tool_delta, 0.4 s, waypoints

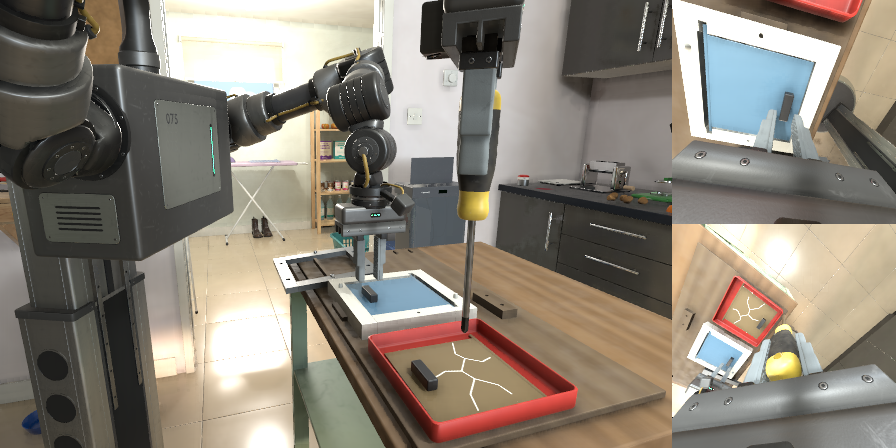R 111 20 314, 0 100 0, -38 0 -92, 32. L 58 238 637, 0 100 -1, -96 0 -29, 22. Base. Camera 1216, 0 23 97, 100 0 0

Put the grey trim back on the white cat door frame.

R500500499500500500468 L348455478507499500520 B500500500
